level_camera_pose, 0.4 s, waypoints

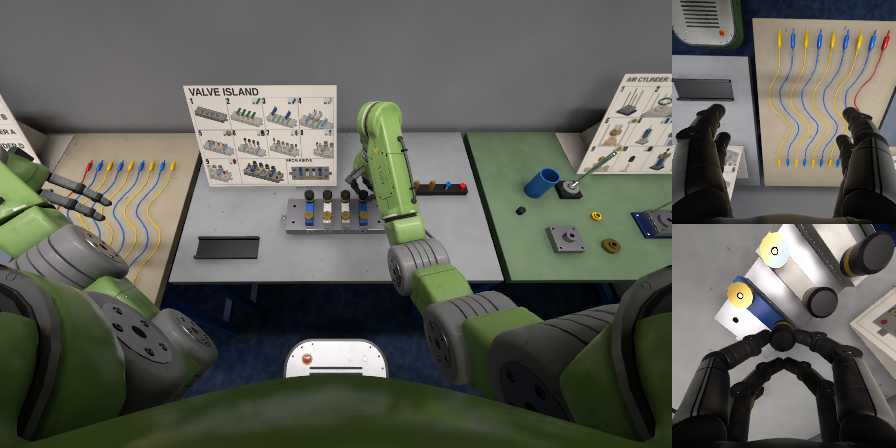R 92 668 463, 0 100 0, -72 0 69, 21, tips 19 -20 146, 18 17 146, -18 5 146, -18 -6 146. L -573 508 305, 0 100 0, -100 0 0, 126, tips 18 74 147, 18 -74 147, -18 -74 147, -18 74 147. Base. Head 0 62. Camera 760, 0 88 47, 100 0 0
R523667366500600500428500569021t500500500i500500500m500500500r500500500 L357627326500600500400500500126t500500500i500500500m500500500r500500500 B500500500 E500500

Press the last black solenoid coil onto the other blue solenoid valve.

R523666366500600500428500570006t500518493i497477490m500478487r500522488
